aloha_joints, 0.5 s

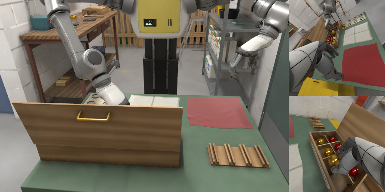R joints 94 44 -129 88 17 5 107, 695 -83 93, -13 16 -98, 77 64 0, 29, tips 13 18 134, 17 77 135, 7 49 68, -11 46 60. L joints 61 98 -70 128 110 -38 -28, 503 347 201, 0 0 -100, -46 89 -1, 68, tips 12 -9 134, 26 -93 136, 7 -93 135, -11 -44 71. Torso joints 783. Base. Camera 1345 72 539, -88 -12 -47, -11 99 -3
[1.065, 1.706, -1.228, 2.235, 1.918, -0.672, -0.487, 0.66, 0.012, -0.009, 0.134, 0.026, -0.093, 0.136, 0.007, -0.093, 0.135, -0.011, -0.044, 0.071, 1.636, 0.768, -2.260, 1.530, 0.298, 0.081, 1.867, 0.28, 0.013, 0.018, 0.134, 0.017, 0.077, 0.135, 0.007, 0.049, 0.068, -0.011, 0.046, 0.060, 0.783, 0.000, 0.000, 0.000]

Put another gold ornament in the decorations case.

[1.065, 1.707, -1.228, 2.235, 1.919, -0.671, -0.487, 0.66, 0.012, -0.009, 0.134, 0.026, -0.093, 0.136, 0.007, -0.093, 0.135, -0.011, -0.044, 0.071, 1.563, 0.758, -2.213, 1.495, 0.288, 0.070, 1.835, 0.13, 0.014, 0.031, 0.133, 0.017, 0.065, 0.133, 0.007, 0.048, 0.068, -0.011, 0.046, 0.060, 0.783, 0.000, 0.000, 0.000]
